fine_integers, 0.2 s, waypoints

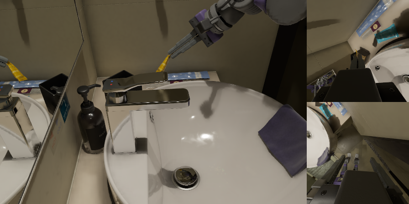R 485 -85 1111, 0 0 -100, 0 -100 0, 80. L 703 203 962, 67 27 -69, -70 -10 -71, 2. Camera 274 719 1319, 56 -55 -62, -73 -69 -4
48459,-8489,111122,-31410,-12,-6,8000,70280,20250,96150,-18677,14988,-5032,171

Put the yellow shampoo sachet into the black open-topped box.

48459,-8491,111116,-31416,-13,-3,8000,72269,23647,97826,-21734,12273,-6802,414
